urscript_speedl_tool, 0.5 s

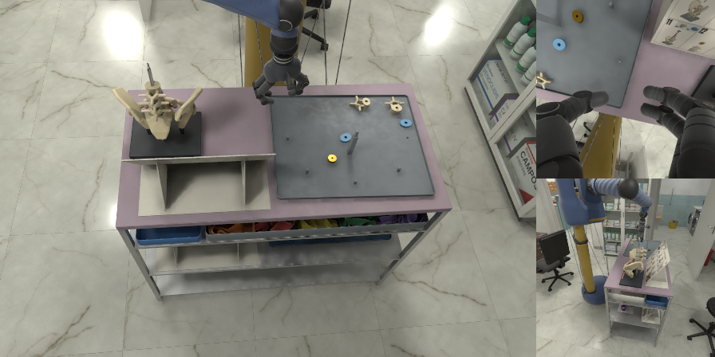R 107 1077 937, 5 100 7, -97 6 -25, 49, tips 0 -37 163, 15 35 162, -15 35 162. Base. Camera 2159, 5 86 51, 100 -6 0

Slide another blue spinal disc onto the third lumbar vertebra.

speedl(in_tool([0.063, -0.178, 0.142, -0.03, 0.03, -0.19]), a=5)
rq_move(171)
set_thumb([0.000, -0.001, -0.009])
set_index([0.000, 0.006, 0.002])
set_middle([0.000, 0.005, 0.002])
set_base([0.000, 0.000, 0.000])
